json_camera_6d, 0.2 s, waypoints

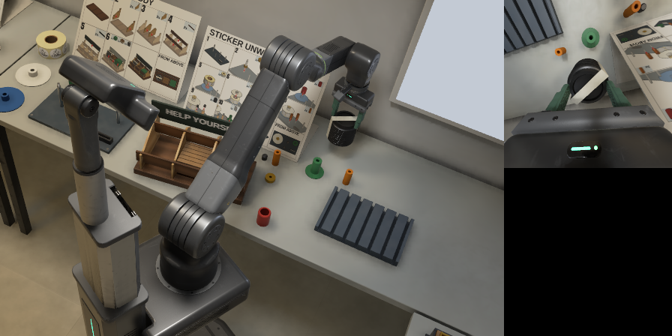R 283 -151 1908, -10 64 76, -80 -51 32, 70. Base. Camera 1507, 11 -64 -76
{"arm": {"position": [0.283, -0.151, 1.908], "rotation": [-0.594, 0.573, -0.564, -0.798, -0.510, 0.321], "gripper": 0.070}, "base": [0.000, 0.000, 0.000]}

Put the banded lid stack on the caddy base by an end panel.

{"arm": {"position": [0.245, -0.161, 1.871], "rotation": [-0.648, 0.535, -0.542, -0.753, -0.554, 0.354], "gripper": 0.060}, "base": [0.000, 0.000, 0.000]}
